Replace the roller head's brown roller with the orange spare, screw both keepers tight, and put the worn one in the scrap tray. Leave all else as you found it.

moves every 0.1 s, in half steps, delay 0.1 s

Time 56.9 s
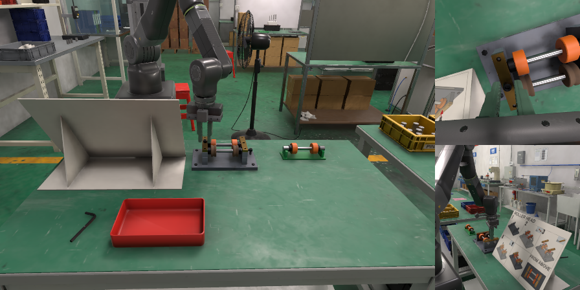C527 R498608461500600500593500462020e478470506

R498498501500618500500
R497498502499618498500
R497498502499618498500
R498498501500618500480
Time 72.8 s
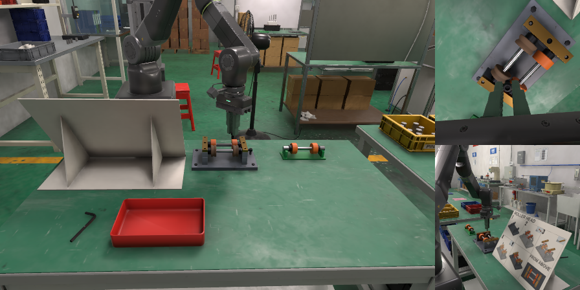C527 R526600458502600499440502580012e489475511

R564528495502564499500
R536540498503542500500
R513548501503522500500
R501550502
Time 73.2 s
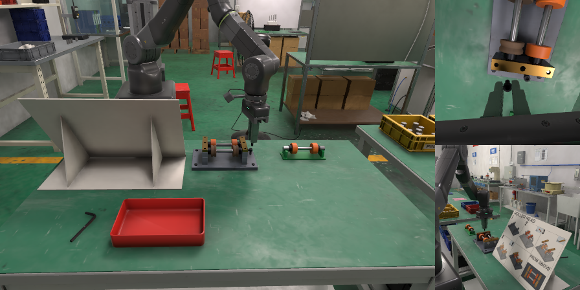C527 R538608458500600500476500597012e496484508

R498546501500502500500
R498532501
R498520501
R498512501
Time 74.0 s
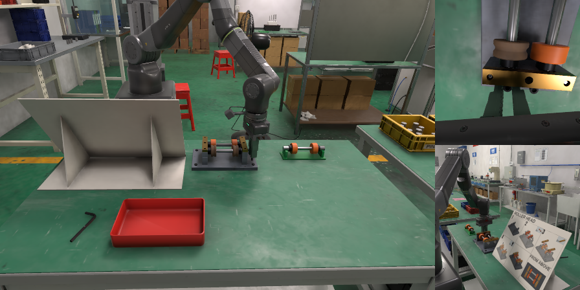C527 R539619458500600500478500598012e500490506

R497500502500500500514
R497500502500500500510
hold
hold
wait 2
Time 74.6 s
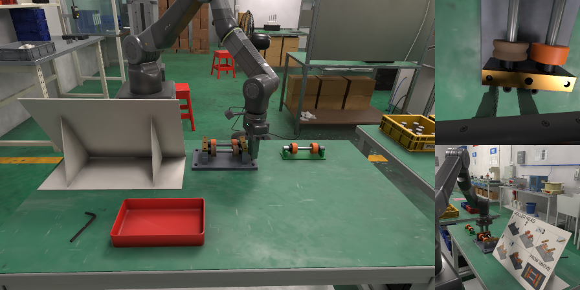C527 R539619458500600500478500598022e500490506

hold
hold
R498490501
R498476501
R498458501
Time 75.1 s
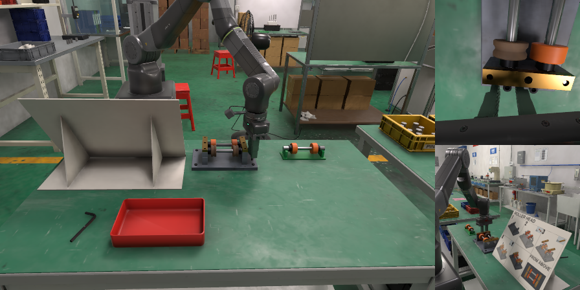C527 R539617458500600500478500598022e499489506

R498440501
R493438500494496505508
R482452499483486515500
R466468500474474529500
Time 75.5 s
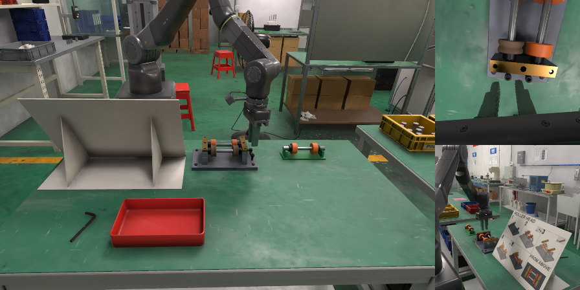C527 R537605457495600494473504596030e496481511

R450474500464464542500
R439478498457456546500
R433480497455448550500
R432482498458442551500
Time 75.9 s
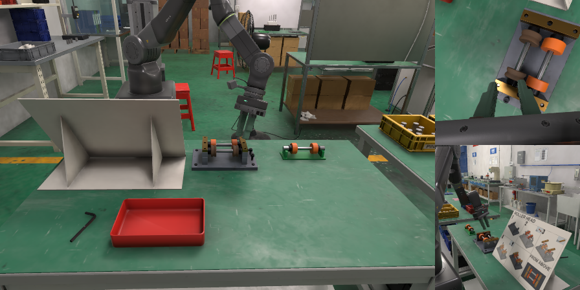C527 R525600456471587460441516579030e498478519

R436484500463440547500
R440488502470440540500
R442492503477440532500
R444496504483442525500
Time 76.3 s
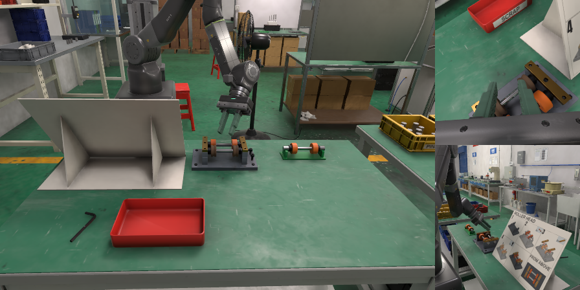C527 R511598457473564428409508541030e496477519

R446502508489446518500
R452508508496452511500
R457512509501460504500
R466514508504470502500
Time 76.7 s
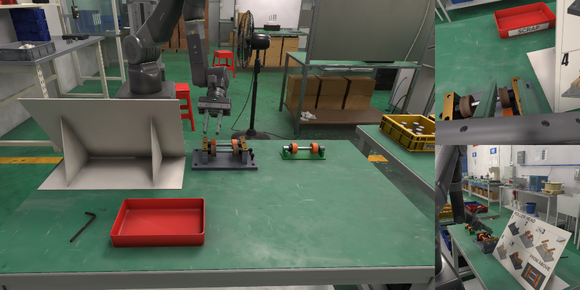C527 R501599458495559420400500505030e487475508

R479516505504480499500
R490514503504490499500
R494506502502496499500
hold
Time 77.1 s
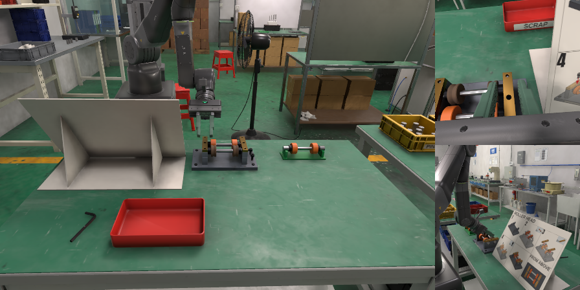C527 R498602459503561421400500496030e483476502

hold
hold
R500508500
R500518500
R498522501
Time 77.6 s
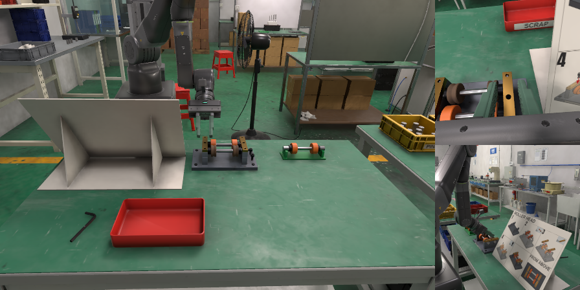C527 R498603459503561421400500496030e484478501

R497520500
R498518501
R498512501
R498506501
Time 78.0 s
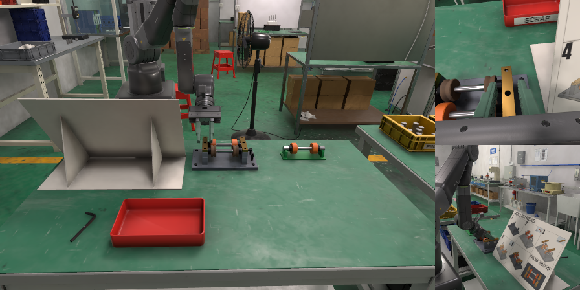C527 R498608459503561421400500496030e486482498

hold
hold
R497498502501500502470
hold
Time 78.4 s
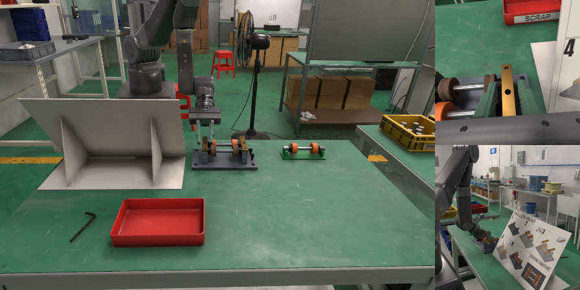C527 R498609459503561421400500496030e486482498

hold
hold
hold
hold
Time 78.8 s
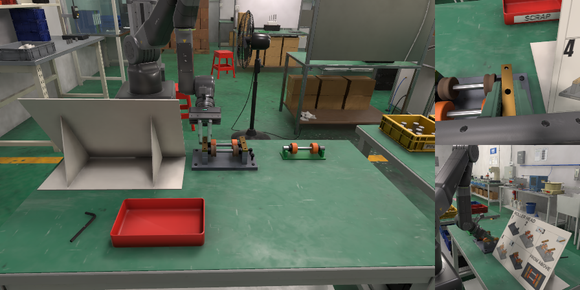C527 R498609459503562421400499496017e486482498

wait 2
R498490501
R498482501
R495472504499502498500
R492466509499504498500
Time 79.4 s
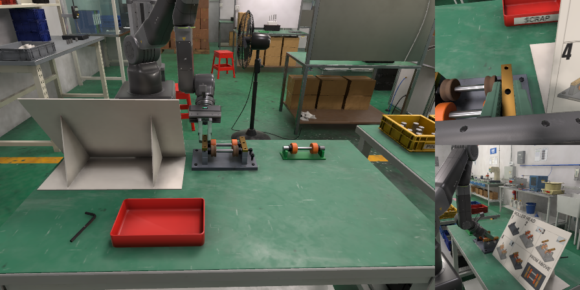C527 R498605459503562421400500496017e485479500

R479464525500506500500
R464470546500512500500
R445488568500518500500
R436512579500520500500
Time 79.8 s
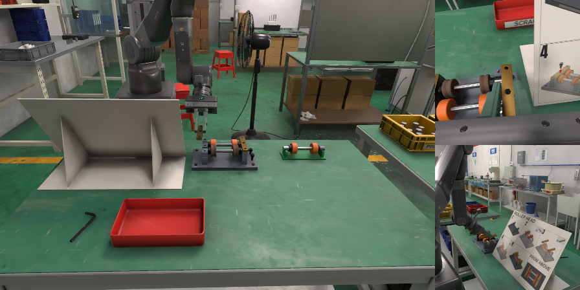C527 R490600468496562422400500505017e485473508

R439540575500520500500
R447564564498520501500
R463578544498516501500
R477578527500512500500
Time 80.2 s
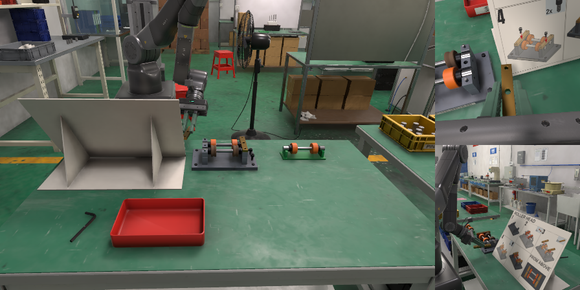C527 R479613482485561422402500518017e501489508

R487560512
R494540505500504500500
R498526501
R498516501
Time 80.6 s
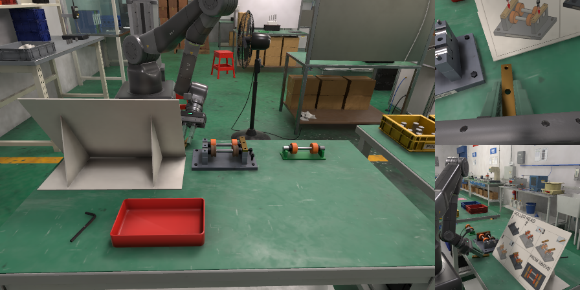C527 R478623483482561423402500522017e507502505

R498506501
hold
hold
hold
R498500501502500499514
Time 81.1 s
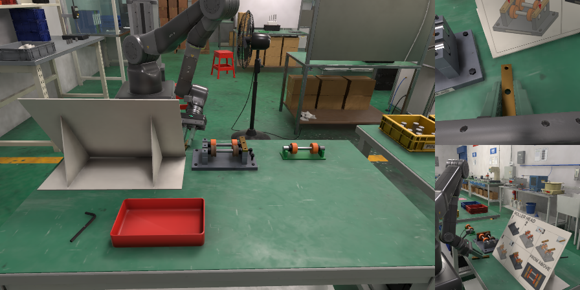C527 R478624483482561423402500522017e508503505

R498500501502500499513
hold
hold
hold
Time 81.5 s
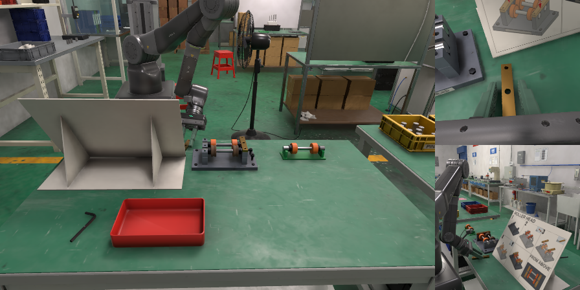C527 R478624483483562423402500522030e508503505

hold
R497492500
R497478500
R500458500500498500500
R505440496500496500500
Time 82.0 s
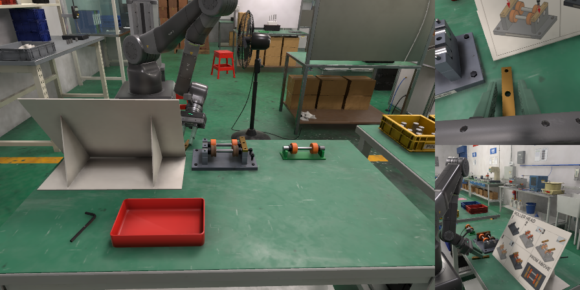C527 R478619483483562423402500522030e505497506

R518428487500494500500
R535426474499490498500
R556436464500488500500
R575450457498486501500
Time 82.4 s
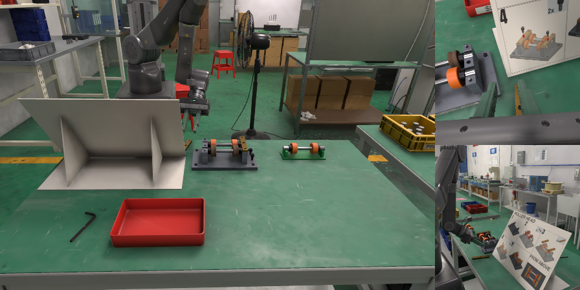C527 R486604478488562422401500515030e494478513

R591466455498484501500
R600482457500486500500
R605494460499486498500
R607502463499486498500
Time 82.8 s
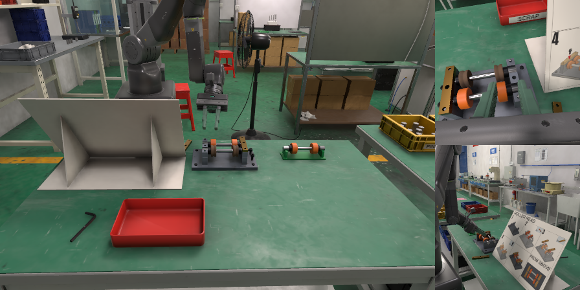C527 R508600468497561421400500504030e493475517

R600506467500488500500
R587506470502490499500
R568506477499492498500
R545504484
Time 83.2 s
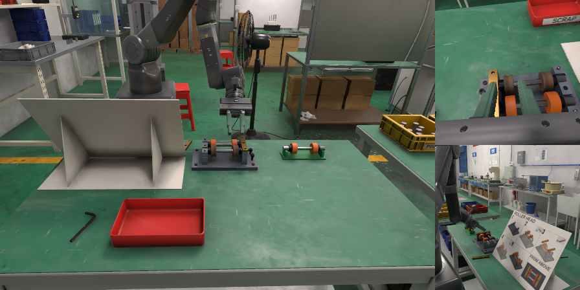C527 R528602462502562421400500497030e499479518

R523502491
R508500497
hold
R498498501
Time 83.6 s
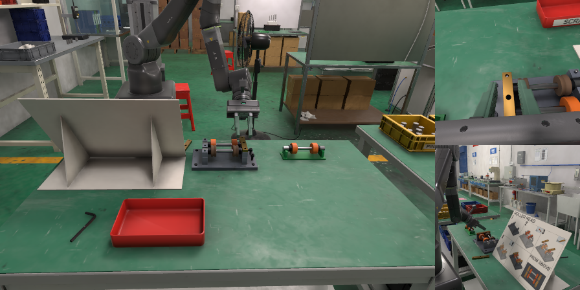C527 R531602460503561421400500496030e500481518

hold
R498502501
R498512501
R498520501
R498522501
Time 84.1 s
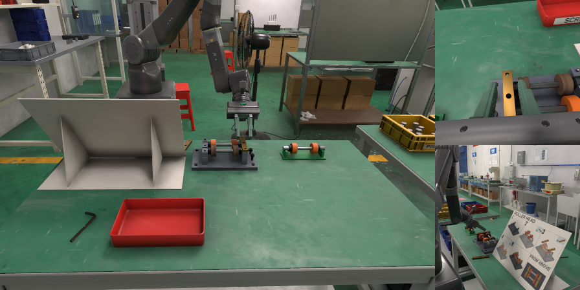C527 R531605461503561421400500496030e501483517

R498518501
R497516502502498499500
R497510502
R497502500500500500500
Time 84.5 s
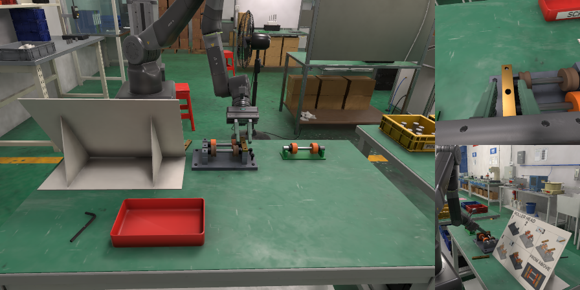C527 R531609461504562421400500495030e503486515

hold
R498498501
R498498501500500500470
hold
hold
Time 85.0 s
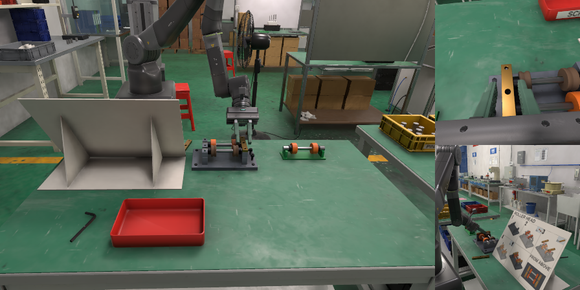C527 R531609460503562421400500496023e503486515

hold
hold
R497498502
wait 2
R498490501
R498482501
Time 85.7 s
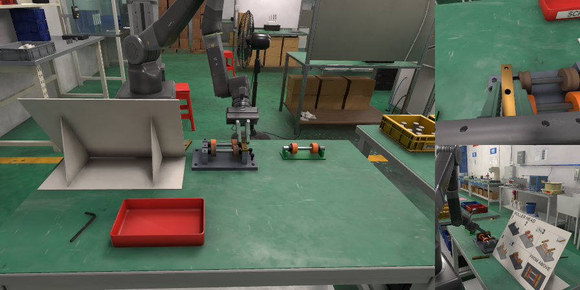C527 R531608460503562421400500495017e502485515

R501478502
R508480501
R530488503
R552502504
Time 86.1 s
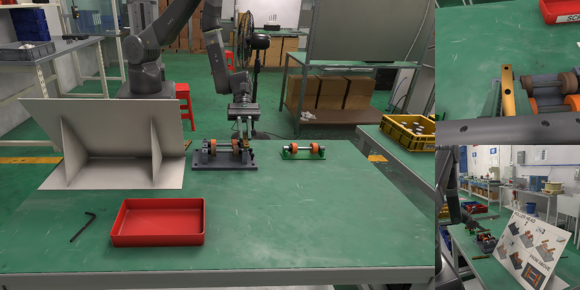C527 R534605461503562421400500495017e502483518

R575524504
R586542506
R578556505
R557560503
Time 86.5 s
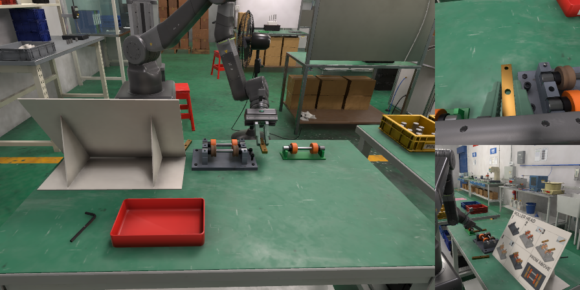C527 R552613461503562421400499496017e513495522

R531552502
R510538503
R500524503
R498516501
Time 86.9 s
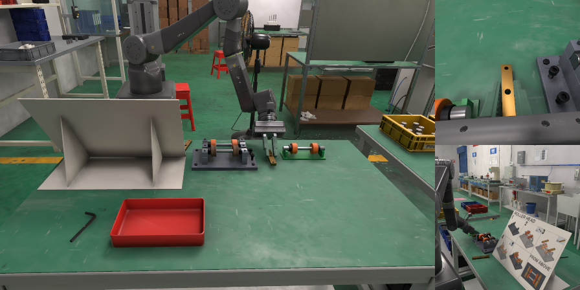C527 R556623462503562421400500496017e518505521

hold
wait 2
R498498501500500500515
R498498501500500500513
hold
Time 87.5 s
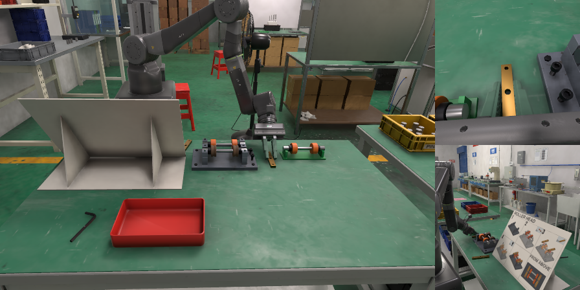C527 R556624462503562421400500496017e518506521

hold
hold
hold
R497492500
